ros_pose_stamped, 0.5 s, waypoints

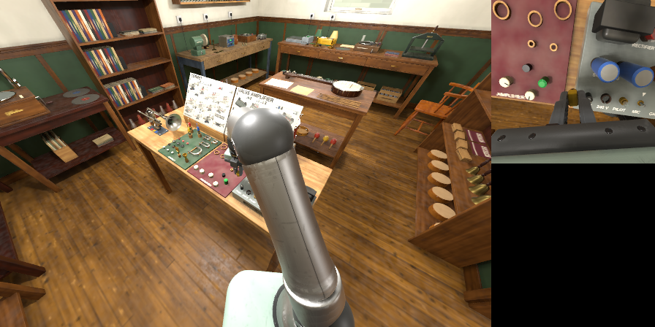R 522 231 131, 1 0 -100, -32 -95 -1, 15. Head 5 46. Camera 13 156 718, 70 6 -72, 8 -100 0
pose: {position: {x: 0.5220, y: 0.2305, z: 0.1314}, orientation: {x: -0.987, y: 0.163, z: -0.004, w: 0.002}}
gripper: {position: 0.0149}
head: {pan: 0.079, tilt: 0.799}

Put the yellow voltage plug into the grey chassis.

pose: {position: {x: 0.4932, y: 0.2160, z: 0.1339}, orientation: {x: -0.993, y: -0.119, z: -0.002, w: 0.002}}
gripper: {position: 0.0090}
head: {pan: 0.077, tilt: 0.799}
